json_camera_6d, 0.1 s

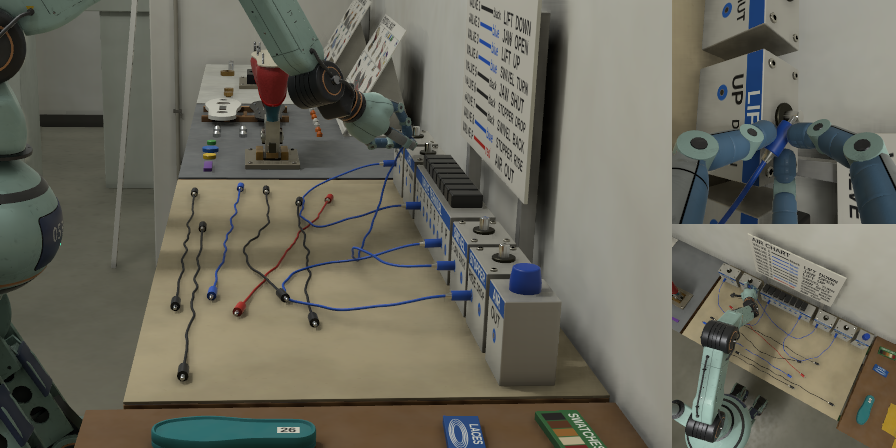R 128 -158 2078, 64 31 70, 75 -44 -49, 13, tips 0 -15 146, 10 6 144, -14 9 146. Base. Camera 1344, 2 -96 -28
{"arm": {"position": [0.128, -0.158, 2.078], "rotation": [-0.157, -0.842, 0.517, 0.749, -0.443, -0.493], "gripper": 0.013, "thumb": [0.000, -0.015, 0.146], "index": [0.010, 0.006, 0.144], "middle": [-0.014, 0.009, 0.146]}, "base": [0.000, 0.000, 0.000]}

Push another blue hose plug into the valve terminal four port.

{"arm": {"position": [0.120, -0.159, 2.081], "rotation": [-0.310, -0.792, 0.527, 0.725, -0.555, -0.407], "gripper": 0.010, "thumb": [0.000, -0.013, 0.145], "index": [0.010, 0.006, 0.144], "middle": [-0.012, 0.006, 0.145]}, "base": [0.000, 0.000, 0.000]}
